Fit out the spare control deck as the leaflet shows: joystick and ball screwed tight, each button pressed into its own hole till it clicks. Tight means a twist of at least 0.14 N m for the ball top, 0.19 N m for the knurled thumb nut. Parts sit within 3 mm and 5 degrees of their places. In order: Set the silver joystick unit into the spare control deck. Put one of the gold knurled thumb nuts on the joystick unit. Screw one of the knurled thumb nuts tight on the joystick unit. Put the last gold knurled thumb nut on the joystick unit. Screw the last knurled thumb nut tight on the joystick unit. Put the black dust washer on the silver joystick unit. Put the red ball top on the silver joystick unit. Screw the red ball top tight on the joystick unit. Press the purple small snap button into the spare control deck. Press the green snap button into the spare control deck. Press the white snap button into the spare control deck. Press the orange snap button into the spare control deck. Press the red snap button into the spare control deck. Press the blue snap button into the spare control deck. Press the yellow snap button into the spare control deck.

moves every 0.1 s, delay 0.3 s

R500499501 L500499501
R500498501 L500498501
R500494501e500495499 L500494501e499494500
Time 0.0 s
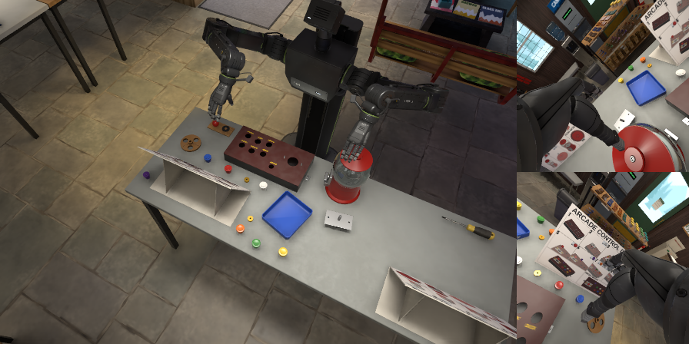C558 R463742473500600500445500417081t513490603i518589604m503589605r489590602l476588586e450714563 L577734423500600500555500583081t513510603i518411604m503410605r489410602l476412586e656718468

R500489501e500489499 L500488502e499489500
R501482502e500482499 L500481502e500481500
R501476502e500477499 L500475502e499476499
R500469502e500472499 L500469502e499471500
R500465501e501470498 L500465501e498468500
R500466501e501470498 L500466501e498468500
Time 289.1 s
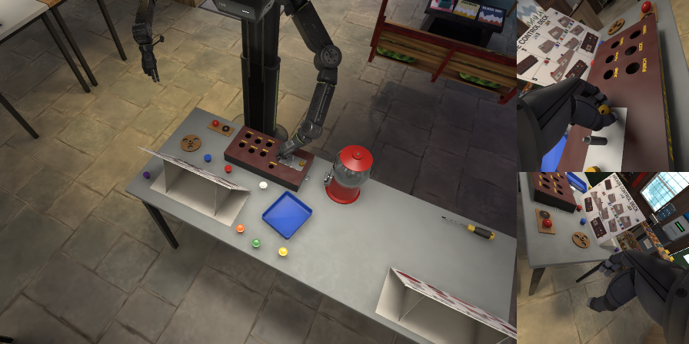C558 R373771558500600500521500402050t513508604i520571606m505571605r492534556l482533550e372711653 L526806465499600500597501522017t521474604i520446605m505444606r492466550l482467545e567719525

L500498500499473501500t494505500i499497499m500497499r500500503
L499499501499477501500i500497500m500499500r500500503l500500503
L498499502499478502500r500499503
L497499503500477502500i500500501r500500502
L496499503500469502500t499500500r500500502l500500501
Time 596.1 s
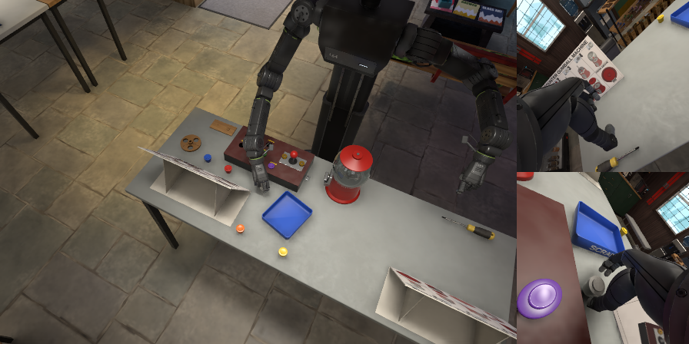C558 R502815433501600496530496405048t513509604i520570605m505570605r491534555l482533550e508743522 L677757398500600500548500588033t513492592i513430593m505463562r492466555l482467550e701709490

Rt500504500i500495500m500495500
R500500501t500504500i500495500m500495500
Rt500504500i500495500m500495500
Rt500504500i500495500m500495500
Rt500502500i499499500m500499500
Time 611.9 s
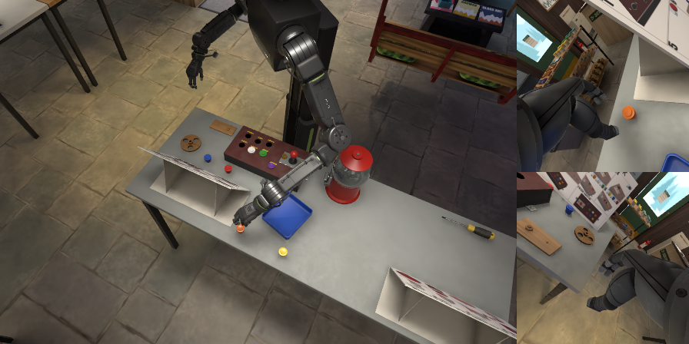C558 R420787563500600500453500412050t513508605i520570606m505571605r492533556l482533550e483722632 L484794381498600500595502531051t513492605i519429605m505428605r492466556l483467550e562728430

L497512501
L499507501
hold
hold
hold
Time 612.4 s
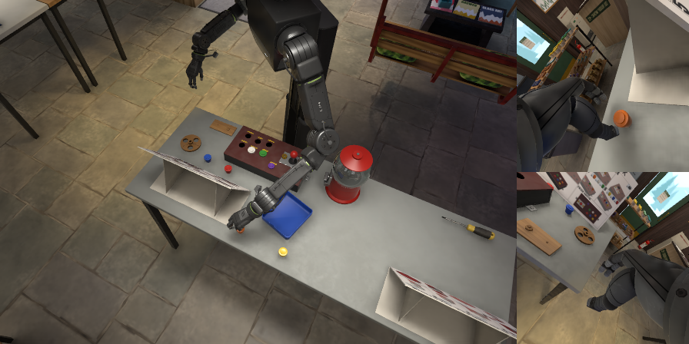C558 R420787563500600500453500412050t513508605i520570606m505571605r492533556l482533550e483722632 L479805381497600499595503530052t513493605i519429605m505428605r492466556l483467550e554733431

hold
L500505501
L500510501
L500516501
L500519501
L500520502
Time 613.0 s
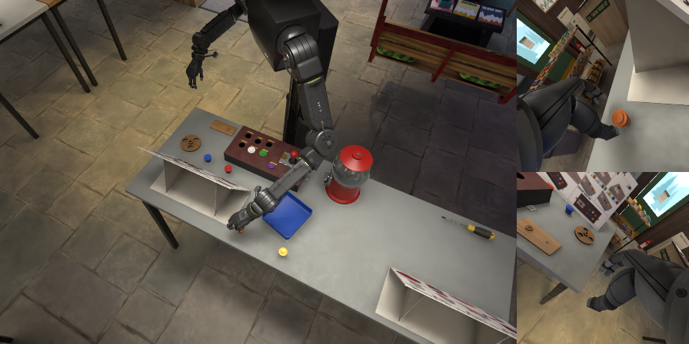C558 R420787563500600500453500412050t513508605i520570606m505571605r492533556l482533550e483722632 L478806381497600499595503530052t513493605i519429605m505428605r492466556l483467550e553733431

L500519502
L500515501499500500500
L500511500t500498500i500503500m500503500
L501507500t500495500i500505500m500505500
L501505500m500505500
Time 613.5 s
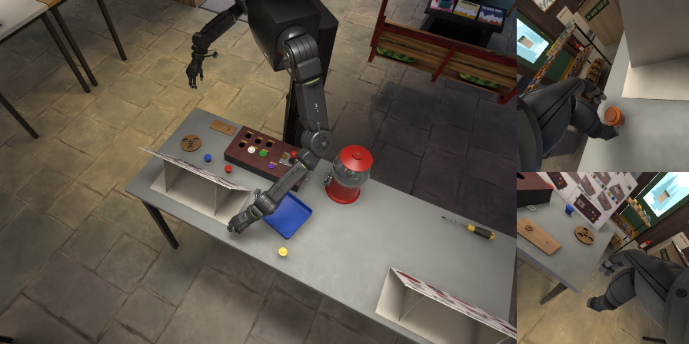C558 R420787563500600500453500412050t513508605i520570606m505571605r492533556l482533550e483722632 L478813382497600499595503530052t513493605i519429605m505428605r492466556l483467550e549736432

Lt500496500i501505500m500505500
Lt500496500i501505500m500505500
Lt500496500i500505500m500505500
Lt500496500i500505500m500505500
Lt500496500i500505500m500505500
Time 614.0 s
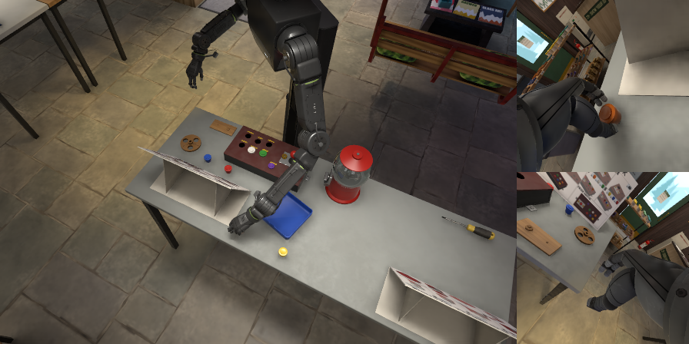C558 R420787563500600500453500412050t513508605i520570606m505571605r492533556l482533550e483722632 L478816382497600499595504530042t513488605i520434605m505434605r492466556l483467550e547737433

Lt500496500i500505500m500505500
Lt499500500i500505500m500505500
Lt500497499i500501499m500501499
Lt501491498i499502499m500502499r500500498l500500499
Lt501485497i499503499m500503498l500500498
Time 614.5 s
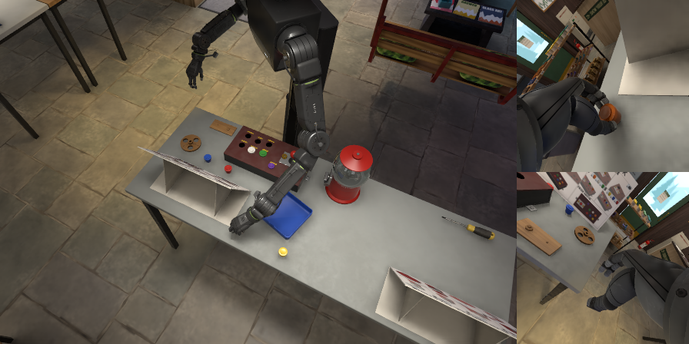C558 R420787563500600500453500412050t513508605i520570606m505571605r492533556l482533550e483722632 L478816382497600499595504530030t513484605i520441606m505441605r492466556l483467550e547737433

Li499505499m500505498r500500497
L501495501t501488498i499507499m500506498l500500498
L501490501r500500498l500500498
L502482500r500500498
L502475500r500500498l501500498
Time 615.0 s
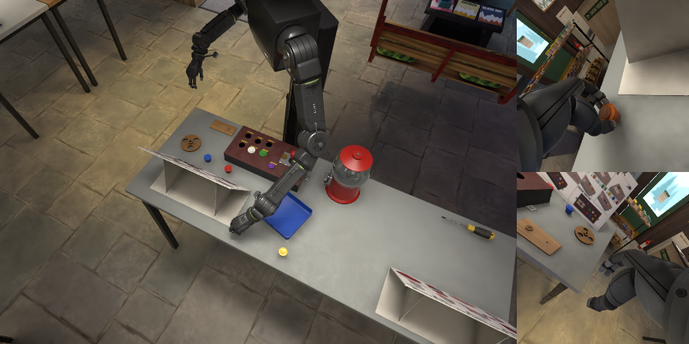C558 R420787563500600500453500412050t513508605i520570606m505571605r492533556l482533550e483722632 L478816382497600499595504530028t513482604i520441605m505441605r492466554l482467549e547737433

L501469500
L500463500r500500498l500500498
L499455500
L499447500
L499437501r500499498l500499499
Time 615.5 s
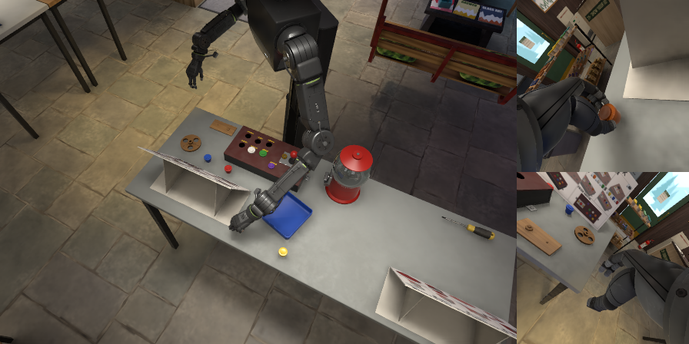C558 R420787563500600500453500412050t513508605i520570606m505571605r492533556l482533550e483722632 L478810381497600498595504530028t513483604i520442605m505441605r492467551l483467546e551735432

L500431502e523479489
L500428503e522478489
L501427503e518478488
L499427502r499499499l500499499
L497428503
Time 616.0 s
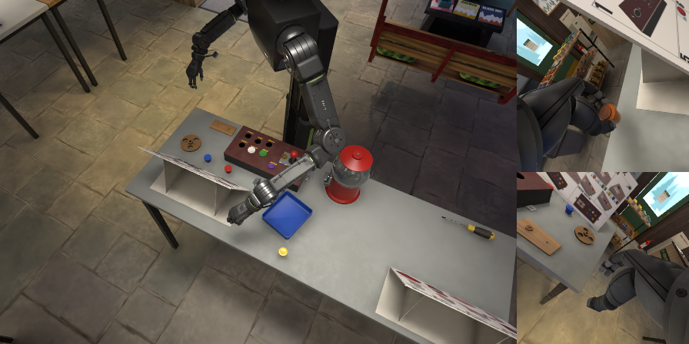C558 R420787563500600500453500412050t513508605i520570606m505571605r492533556l482533550e483722632 L478789381497600498595504530028t513483604i520442605m505441605r492466548l482466544e560728429

L493429506
L489431510
L478438517
L468448525
L459465534
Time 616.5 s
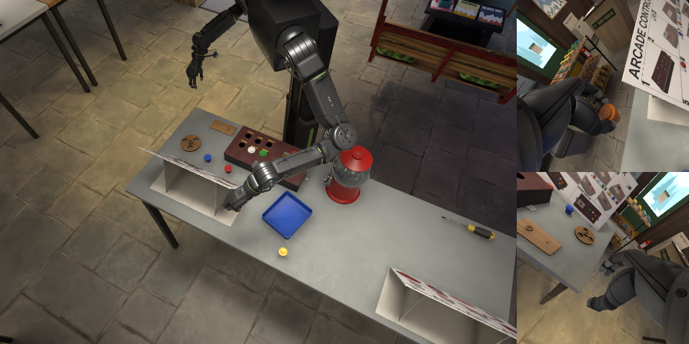C558 R420787563500600500453500412050t513508605i520570606m505571605r492533556l482533550e483722632 L477762382497600498595504530028t513483604i520442605m505441605r491465547l482465543e566720424

L455479542
L461491552
L472497561e481502493
L489502567e495501498
L504506568e506496499
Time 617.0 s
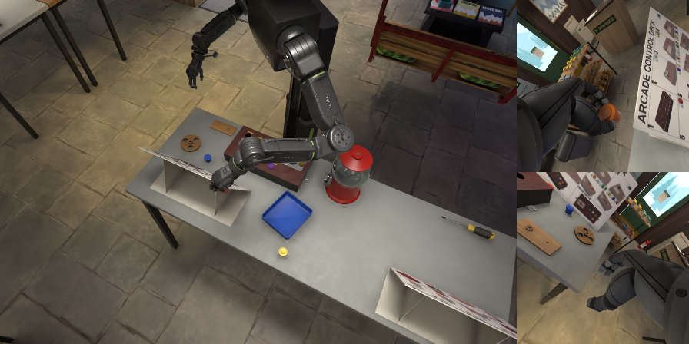C558 R420787563500600500453500412050t513508605i520570606m505571605r492533556l482533550e483722632 L465744392497600498595503530028t513483604i520442605m505441605r491465547l482465543e559714416

L512520562e512499504
L514533552e513508511
L511542536
L507544522
L505536512
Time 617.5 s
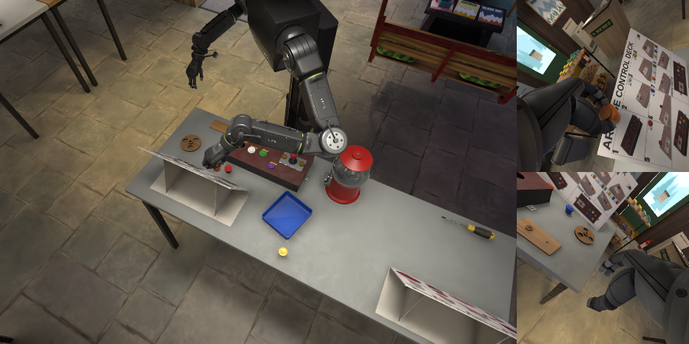C558 R420787563500600500453500412050t513508605i520570606m505571605r492533556l482533550e483722632 L459745415497600498595504530028t513483604i520442605m505441605r491465547l482465543e556714414

L503526506
L503515503
hold
hold
hold
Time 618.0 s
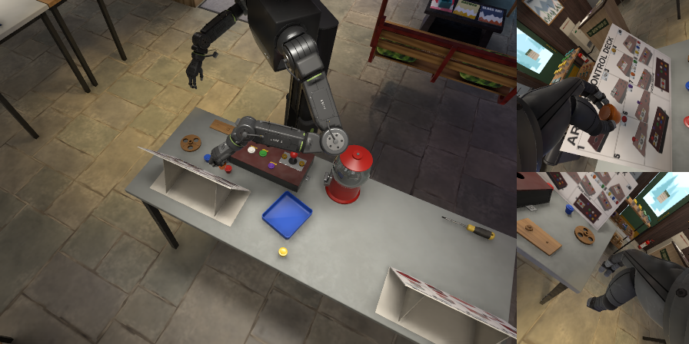C558 R420787563500600500453500412050t513508605i520570606m505571605r492533556l482533550e483722632 L461760425497600498595504530028t513483604i520442605m505441605r491465547l482465543e560720420

hold
B499499500
B494495500
L501499500 B484487500
B472478500
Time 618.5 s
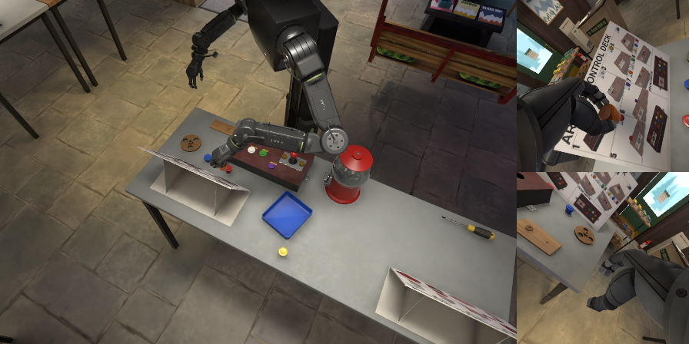C558 R420787563500600500453500412050t513508605i520570606m505571605r492533556l482533550e483722632 L462762425497600499595504530028t513483604i520442605m505441605r491465547l482465543e560721421

B462470500
B455464500
B452461500
B453462500
B458466500
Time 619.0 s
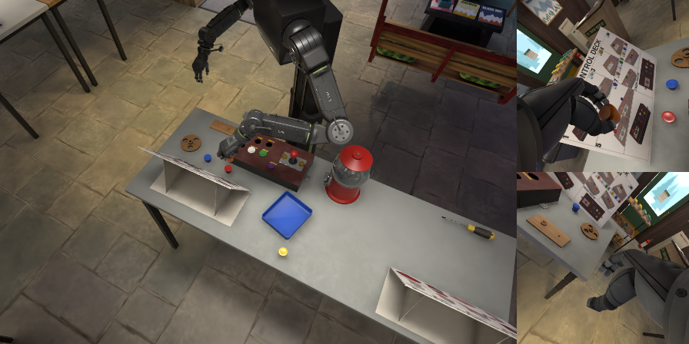C558 R428787577500600500453500412050t513508605i520570606m505571605r492533556l482533550e490722644 L470762438497600499595504530028t513483604i520442605m505441605r491465547l482465543e567720432

B465473500
B475481500
B487490500
hold
hold
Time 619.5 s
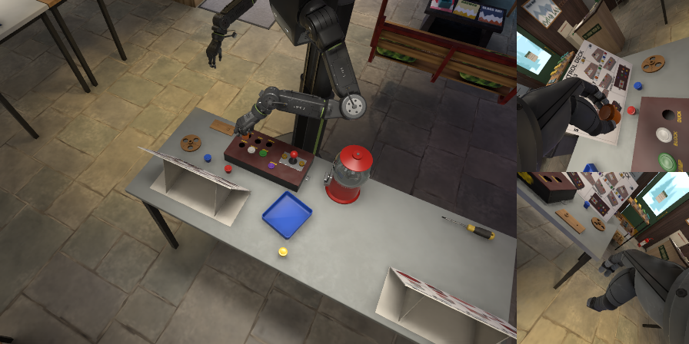C558 R442787603500600499453499412050t513508605i520570606m505571605r492533556l482533550e503722669 L484761464497600498595504530028t513483604i520442605m505441605r491465547l482465543e580721458

hold
hold
hold
L501506507
L499516510
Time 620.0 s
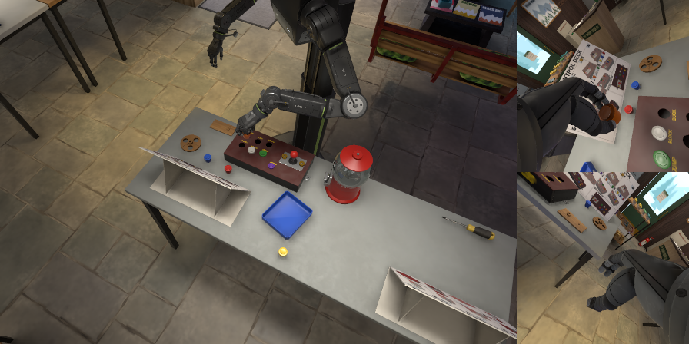C558 R443787603500600500453500412050t513508605i520570606m505571605r492533556l482533550e505722673 L484762465497600499595503530028t513483604i520442605m505441605r491465547l482465543e583720461

L495529515
L493540521
L491550528
L490556534
L489557535
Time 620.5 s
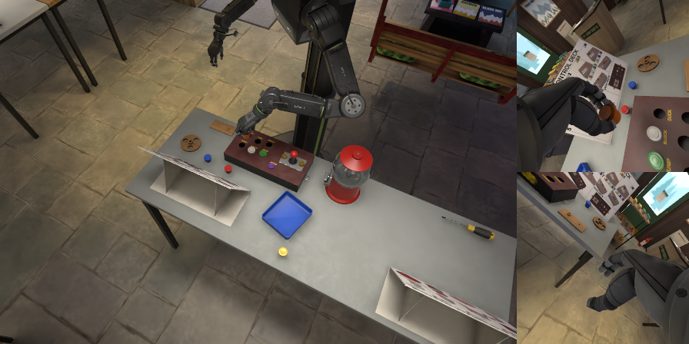C558 R443787604500600500453500412050t513508605i520570606m505571605r492533556l482533550e505722673 L483767468497600499595504530028t513482604i520442605m505441605r491465547l482465543e582723463

L489555533
L491549527
L493542521
L496533514
L499524509
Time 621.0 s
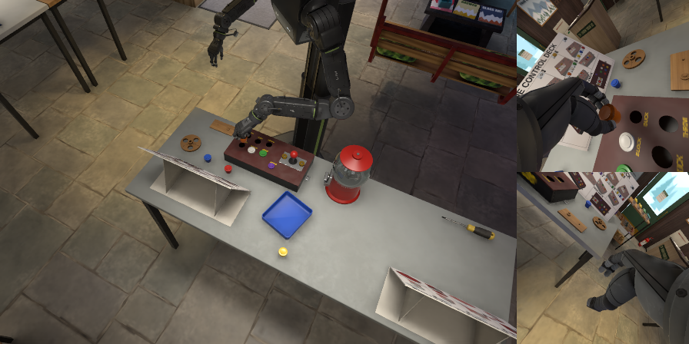C558 R443787604500600500453500412050t513508605i520570606m505571605r492533556l482533550e505722673 L479788480497600499595503530028t513482604i520442605m505441605r491465547l482465543e577736476

L501515505
hold
hold
L501501500
hold
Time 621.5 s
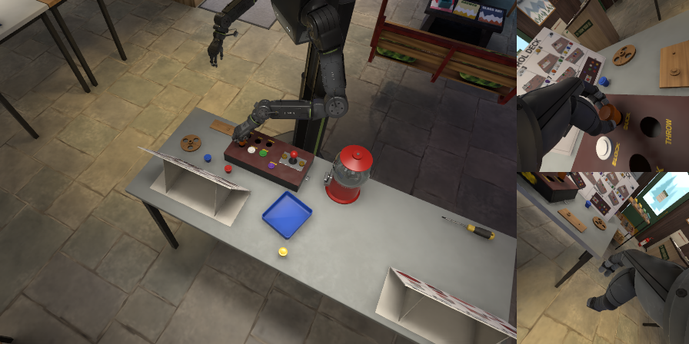C558 R443787604500600500453500412050t513508605i520570606m505571605r492533556l482533550e505722673 L477799484497600499595504530028t513482604i520442605m505441605r491465547l482465543e575741484

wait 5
L501500499
hold
hold
hold
L500501498
L499503497
L499504497
L500504499
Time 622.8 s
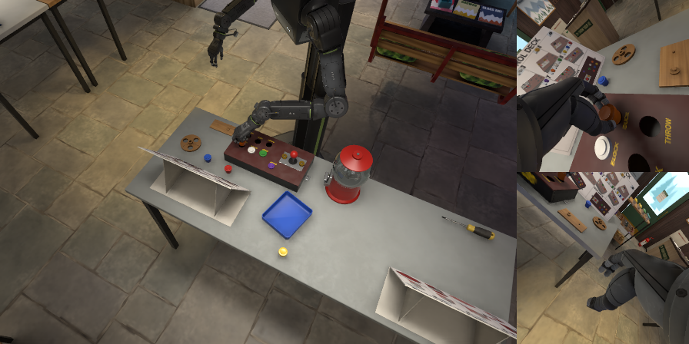C558 R443787604500600500453500412050t513508605i520570606m505571605r492533556l482533550e505722673 L477800484497600499595504530028t513482604i520442605m505441605r491465547l482465543e574741484

L500506499
L501508500
L501510499
L501511499
L501509499
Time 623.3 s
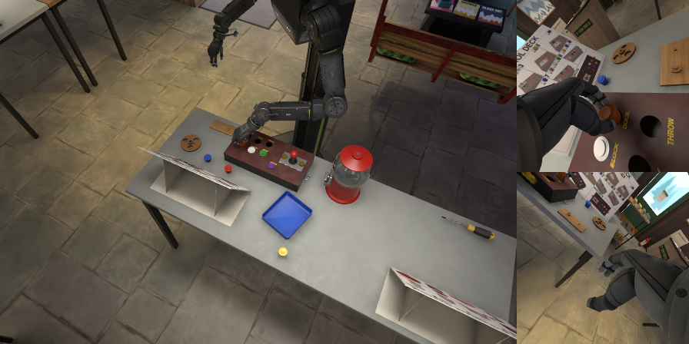C558 R443787604500600500453500412050t513508605i520570606m505571605r492533556l482533550e505722673 L477802483497600499595504530028t513482604i520442605m505441605r491465547l482465543e574742484

L501507500t500491499i500505499m500504500r500499500
L501504500t500497500i500502500m500501500
L501503500t500501500i500499500m500499500r500501500
L501502500i499498500r500501500
Lt500502500m500498500
